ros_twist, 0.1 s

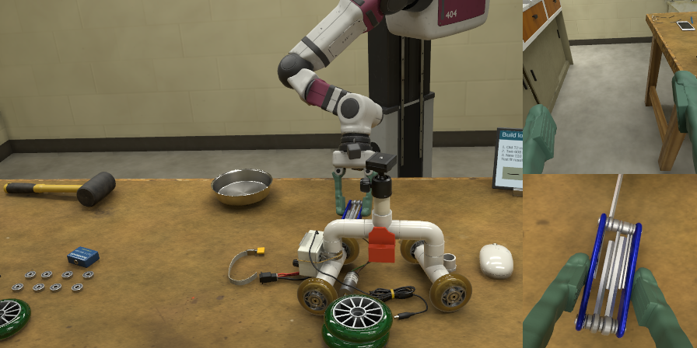R 279 -532 49, 33 -37 -87, -84 -53 -9, 36. L 435 474 228, 70 -68 -21, -64 -74 21, 100. Camera 1127 -1279 669, -77 48 -42, 56 82 -9

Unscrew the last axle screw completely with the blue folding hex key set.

right_twist: {linear: {x: -0.013, y: -0.006, z: -0.013}, angular: {x: 0.61, y: -0.91, z: 0.04}}
right_gripper: {position: 0.000}
left_twist: {linear: {x: 0.000, y: 0.000, z: 0.000}, angular: {x: 0.00, y: 0.00, z: 0.00}}
left_gripper: {position: 0.100}
